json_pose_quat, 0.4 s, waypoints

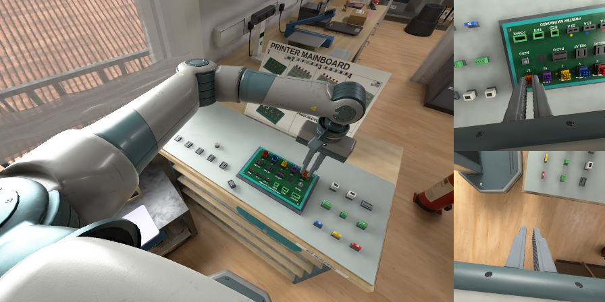R 344 -341 1087, 0 0 -100, 99 -16 0, 13. L 541 -40 905, 0 0 -100, 16 99 0, 11. Base. Camera 123 32 1425, 56 28 -78, 45 -90 0
{"right": {"position": [0.344, -0.341, 1.087], "rotation": [0.001, -0.761, -0.649, 0.002], "gripper": 0.013}, "left": {"position": [0.541, -0.040, 0.905], "rotation": [0.002, 0.081, 0.997, 0.000], "gripper": 0.011}, "base": [0.000, 0.000, 0.000]}

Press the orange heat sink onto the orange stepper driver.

{"right": {"rotation": [0.000, -0.761, -0.649, 0.002]}, "left": {"position": [0.541, -0.039, 0.905], "rotation": [0.001, 0.081, 0.997, 0.000], "gripper": 0.026}}
